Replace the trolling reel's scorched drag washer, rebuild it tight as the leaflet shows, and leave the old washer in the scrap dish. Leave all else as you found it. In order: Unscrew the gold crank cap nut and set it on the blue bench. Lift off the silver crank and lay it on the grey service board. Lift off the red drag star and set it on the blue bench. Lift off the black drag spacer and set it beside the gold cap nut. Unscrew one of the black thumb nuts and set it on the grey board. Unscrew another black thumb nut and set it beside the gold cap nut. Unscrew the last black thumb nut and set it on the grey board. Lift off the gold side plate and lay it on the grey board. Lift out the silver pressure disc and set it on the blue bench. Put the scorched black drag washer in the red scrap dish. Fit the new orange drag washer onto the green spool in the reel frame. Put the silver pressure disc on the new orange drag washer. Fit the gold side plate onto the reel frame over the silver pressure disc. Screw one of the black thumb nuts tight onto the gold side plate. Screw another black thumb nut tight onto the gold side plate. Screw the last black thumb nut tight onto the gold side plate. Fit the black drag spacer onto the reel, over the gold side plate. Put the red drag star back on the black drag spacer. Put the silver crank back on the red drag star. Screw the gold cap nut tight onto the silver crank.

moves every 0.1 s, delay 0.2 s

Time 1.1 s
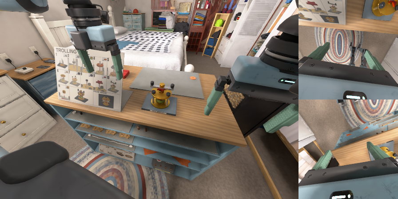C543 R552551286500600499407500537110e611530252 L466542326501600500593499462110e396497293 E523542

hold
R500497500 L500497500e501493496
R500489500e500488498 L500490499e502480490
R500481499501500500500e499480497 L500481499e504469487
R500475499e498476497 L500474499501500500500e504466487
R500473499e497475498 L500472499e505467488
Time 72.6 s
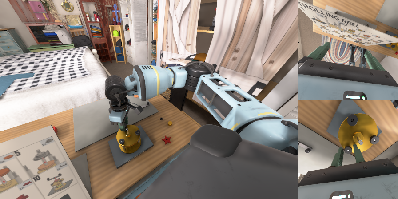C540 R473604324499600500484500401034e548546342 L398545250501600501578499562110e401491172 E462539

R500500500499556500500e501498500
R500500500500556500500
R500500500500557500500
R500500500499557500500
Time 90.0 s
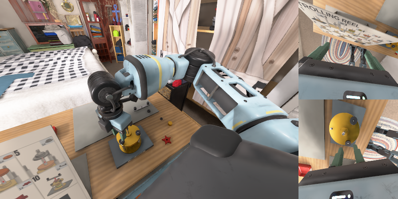C540 R474592305500600500585500448031e543534340 L398545250501600501578499562110e401491172 E462539

R499524501
R500520500
R500514500
R500507500
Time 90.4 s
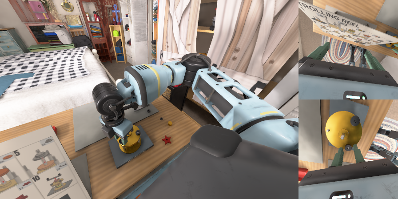C540 R474601305500600500585500448031e542539341 L398545250501600501578499562110e401491172 E462539

hold
hold
R500500500501500500483
hold
hold
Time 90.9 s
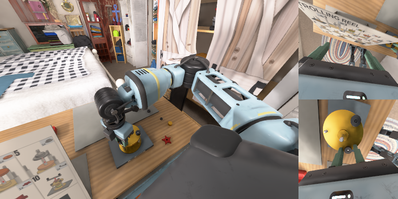C540 R474604305500600500585500448031e542541341 L398545250501600501578499562110e401491172 E462539

hold
R500500500500496500500
R500500500500476500500e501499500
R500500500500455500490
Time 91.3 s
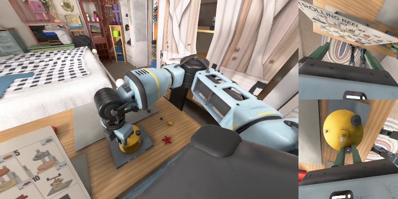C540 R474604305500600500585500448022e542541341 L398545250501600501578499562110e401491172 E462539

R500500500500445500500
R500500500501444500500e500500500
R500500500501444500500
R500500500501443500500
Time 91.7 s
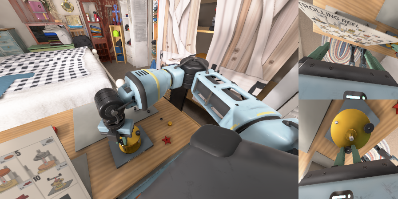C540 R474605305500600500600500502021e542542341 L398545250501600501578499562110e401491173 E462539

R501500500501443499500e500500500
R501500500501444499500
R501500500501444499500
R501500500501443500500e498499499
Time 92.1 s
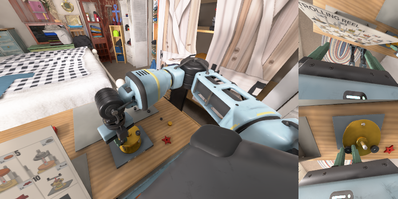C540 R474605305499600500564501577021e542542341 L398545250501600501578499562110e401491172 E462539

R501500500502443500500
R501500501502444500500
R501500501501444499500
R501500501502443499500
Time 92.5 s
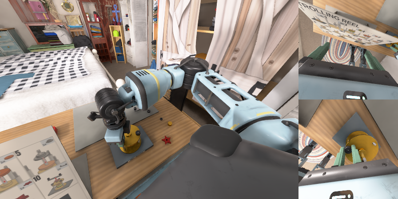C540 R474605305499600499484500599021e542543341 L398546250501600501578499562110e401491173 E462539

R501500501502443500500e498498499
R500500501501444500500
R500500501501443500500
R500500501501443500500
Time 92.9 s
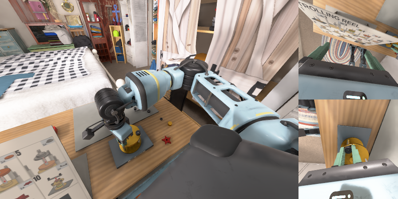C540 R474605305500600500415500553021e542543341 L398545250501600501578499562110e401491173 E462539

R500500501502443500500e500498500
R500500501502444500500
R500500501501444500500
R500500501501444500500
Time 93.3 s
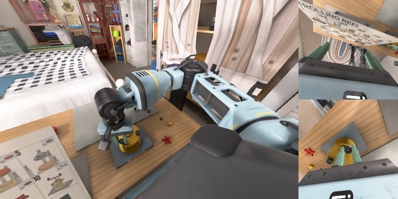C540 R474605305500600499402500481021e542544341 L398545250501600501578499562110e401491173 E462539

R500500501501443500500e500499500
R500500501501443500500
R500500501501445500500
R500500501501463500500
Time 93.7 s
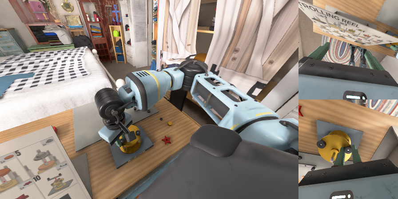C540 R474604305500600500459499409021e542544341 L398545250501600501578499562110e401491173 E462539

R500500501501486500500
hold
hold
R500500501501524500514e498496499
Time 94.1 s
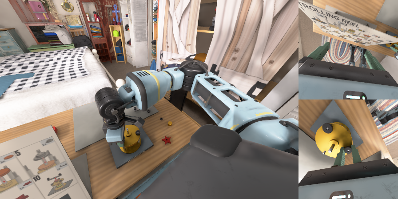C540 R474604305500600499513499401021e542545341 L398545250501600501578499562110e401491173 E462539

R500500501501547500509
R500500501500556500500
R500500499500557500500e499498500
R500500499500557500500
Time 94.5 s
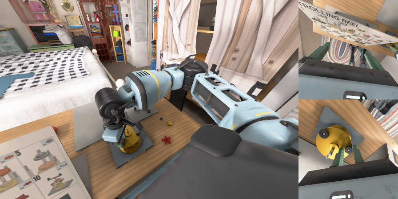C540 R474604305500600500478500402033e542544341 L398545250501600501578499562110e401491173 E462539

R500500499499556500500
R500500500499556501500e501498500
R500500501500556501500
R500500500500556500500
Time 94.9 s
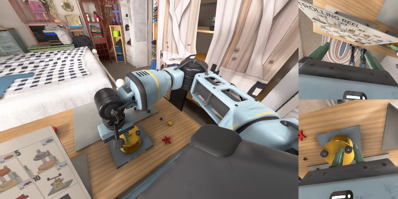C540 R474604305500600500412500452030e542544341 L398545250501600501578499562110e401491173 E462539

R500500499499557500500e500498500
R500500500499557501500
R500500500499556501500
R500500500499556500500e500498500
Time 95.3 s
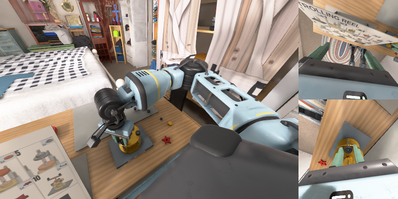C540 R474604305500600500403500525030e542543341 L398545250501600501578499562110e401491173 E462539

R500500500499557500500
R500500500500556500500
R500500500500556500500
R500500500500557501500e501496500
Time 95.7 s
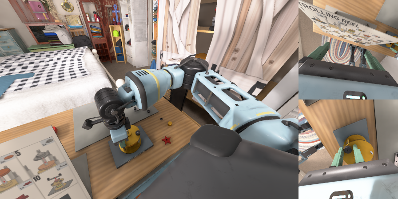C540 R474604305500600500465500594030e542543341 L398545250501600501578499562110e401491173 E462539

R500500500499557501500
R500499500499556500500
R500500500499556500500
R500500500500557500500e500496500
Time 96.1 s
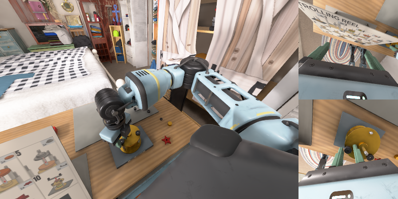C540 R474605305499600500548500588030e542542341 L397546250501600501578499562110e401491173 E462539

R500500500500557500500
R500500500499553500500
R500500500499535500500
R500500500500514500486
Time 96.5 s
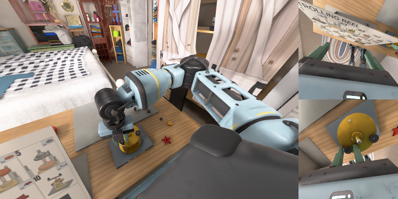C540 R474605305500600500598500521030e542541341 L398546250501600501578499562110e401491173 E462539

hold
hold
hold
R500500500500497500500
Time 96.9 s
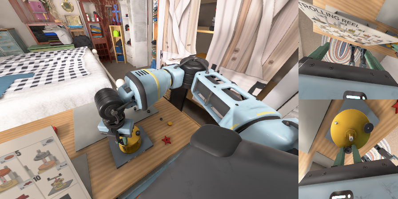C540 R474605305500600500599500490022e542542341 L398546250501600501578499562110e401491173 E462539

R500500500500478500492
R500500500501456500500e500499500
R500500500501446500500
R501500500501444500500
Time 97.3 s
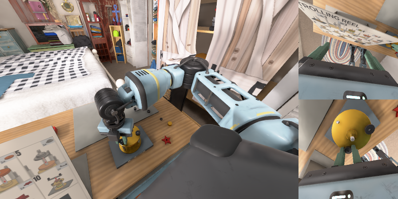C540 R474605305500600500600500496022e542542341 L397546250501600501578499562110e401491173 E462539

R501500500501444499500
R501500500501444499500e500498500
R501500500501444499500
R501500500501443499500
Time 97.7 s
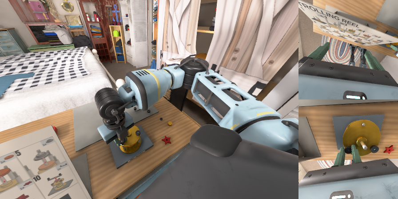C540 R474604305499600500564500576022e542543341 L398545250501600501578499562110e401491173 E462539

R501500500501443499500
R501500500501444500500e500499500
R501500501502444500500
R501500501502443500500
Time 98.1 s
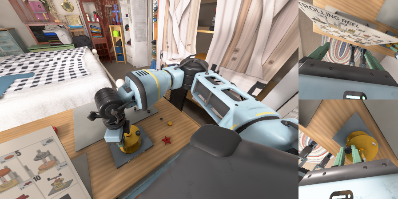C540 R474604305500600499484501599022e542543341 L398546250501600501578499562110e401491173 E462539

R501500501502443500500
R501500501501444500500e501498500
R501500501501444500500
R501500501501443500500
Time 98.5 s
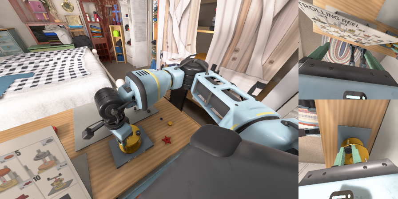C540 R474604305500600500421500562022e542543341 L398545250501600501578499562110e401491173 E462539

R501500501502443500500
R500500501502444500500
R500500501501444500500e500498500
R500500501501443499500
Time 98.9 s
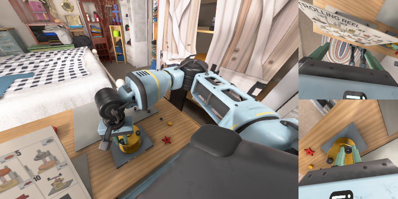C540 R474604305500600500404499471022e542544341 L398546250501600501578499562110e401491173 E462539

R500500501501443499500
R500500501501444500500
R500500501501445500500e498498499
R500500501502463500500
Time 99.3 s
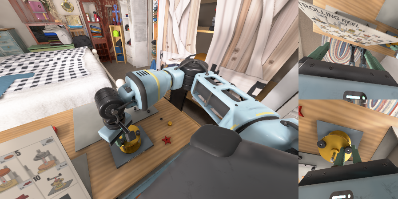C540 R474604305500600500450499414022e542544341 L398545250501600501578499562110e401491173 E462539

R500500501501485500500
hold
R500500500501500500500
hold
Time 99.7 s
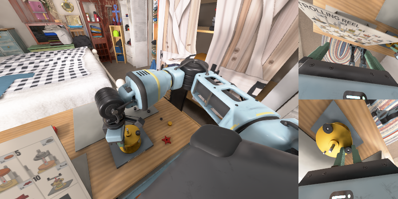C540 R474604305500600499513499401022e542544341 L398545250501600501578499562110e401491173 E462539

R500500500501502500514
R500500500500519500509
R500500500500542500500
R500500500500554500500
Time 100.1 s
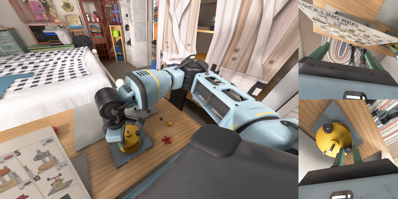C540 R474604305500600500512500401024e542544341 L398545250501600501578499562110e401491172 E462539

R500500500500556500500e500498500
R500500500499556500500
R500500500499556501500
R500501500500557501500e500498500
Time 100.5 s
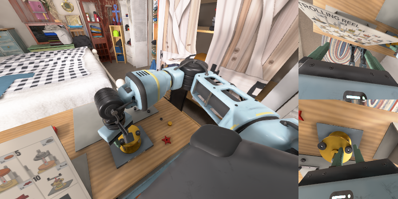C540 R474604305500600500443500418031e542544341 L398545250501600501578499562110e401491173 E462539

R500500500500556500500
R500499500499556500500
R500500500499557501500e501498500
R500500500499557501500
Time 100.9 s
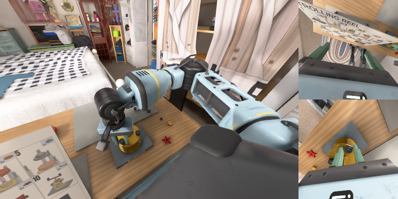C540 R474604305500600500400500499031e542543341 L398545250501600501578499562110e401491173 E462539

R500500500499557500500
R500500500499557500500
R500500500500556500500e500497500
R500500500500556500500
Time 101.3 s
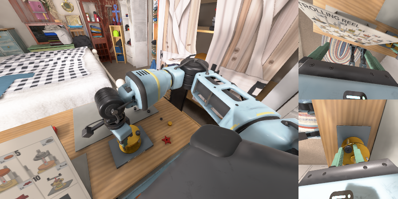C540 R474604305500600500434500575031e542543341 L398545250501600501578499562110e401491172 E462539

R500500500500557501500
R500500500499557501500e499498499
R500500500499556500500
R500500500499556500500
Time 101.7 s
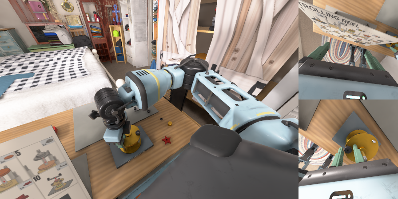C540 R474604305500600500514500599031e542543341 L398545250501600501578499562110e401491173 E462539

R500500500500556500500
R500500500500557500500e500496500
R500500500499557501500
R500500500499555501500
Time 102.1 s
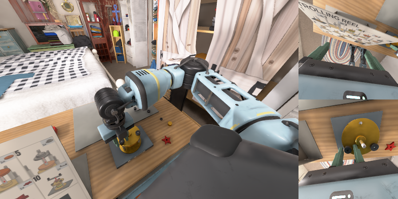C540 R474604305500600500584500555031e542542341 L398545250501600501578499562110e401491173 E462539

R500500500500539500500
R500500500500517499486
hold
R500500500500500500500
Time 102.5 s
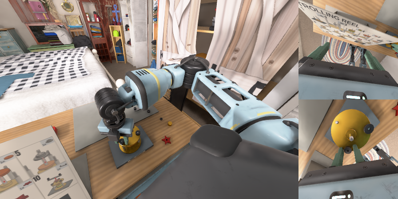C540 R474604305499600500600501494031e542542341 L398545250501600501578499562110e401491173 E462539

hold
R501500500500499500500
R501500500500483500492
R501500500500460500500e499498499
R501500500501447500500
